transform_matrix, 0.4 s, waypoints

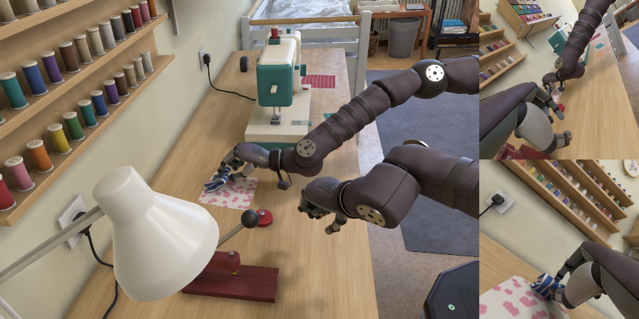R 942 -13 46, 78 -3 -63, 63 -2 78, 0, tips 15 31 140, 15 46 142, 7 37 66, -9 37 58, -23 35 52. L 659 230 116, 15 -22 -96, -55 79 -26, 11, tips 15 -22 140, 16 -61 141, 7 -35 80, -9 -32 70, -22 -32 63. Camera 677 841 674, 20 -81 -55, -98 -19 -8
right matrix: 0.033 0.625 0.780 0.942 0.999 -0.020 -0.027 -0.013 -0.001 0.780 -0.625 0.046; gripper: 0.000; thumb: 0.015 0.031 0.140; index: 0.015 0.046 0.142; middle: 0.007 0.037 0.066; ring: -0.009 0.037 0.058; little: -0.023 0.035 0.052
left matrix: -0.821 -0.551 0.150 0.659 -0.571 0.792 -0.216 0.230 0.000 -0.263 -0.965 0.116; gripper: 0.011; thumb: 0.015 -0.022 0.140; index: 0.016 -0.061 0.141; middle: 0.007 -0.035 0.080; ring: -0.009 -0.032 0.070; little: -0.022 -0.032 0.063

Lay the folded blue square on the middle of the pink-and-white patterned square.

right matrix: 0.033 0.720 0.693 0.917 0.999 -0.023 -0.025 -0.007 -0.002 0.694 -0.720 0.034; thumb: 0.016 0.043 0.137; index: 0.017 0.032 0.135; ring: -0.009 0.036 0.058; little: -0.024 0.035 0.052
left matrix: -0.821 -0.551 0.150 0.658 -0.571 0.792 -0.216 0.231 0.001 -0.263 -0.965 0.116; middle: 0.007 -0.035 0.079
